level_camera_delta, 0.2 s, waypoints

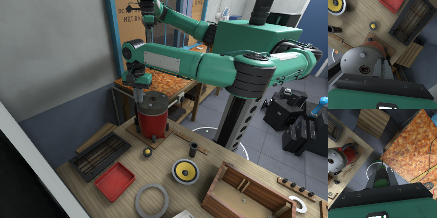R -78 201 876, 0 100 0, -22 0 97, 29. L -97 368 544, 0 100 0, -97 0 25, 8. Base. Camera 602, 2 61 79, 100 -4 0

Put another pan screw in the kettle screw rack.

R500500500500500500471 L501499500500447500492 B500500500
